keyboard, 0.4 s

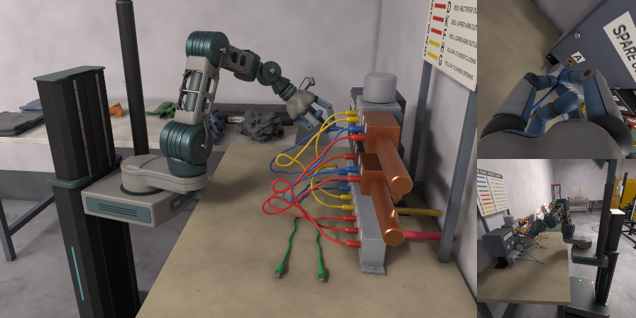R 281 430 1307, 72 68 -13, -17 0 -98, 3, tips 0 -11 158, 24 0 158, 0 11 157, 23 0 98. Base. Camera 601, -1 38 93, 100 2 0

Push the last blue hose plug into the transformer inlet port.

> d9 r2 i1 j6 x3
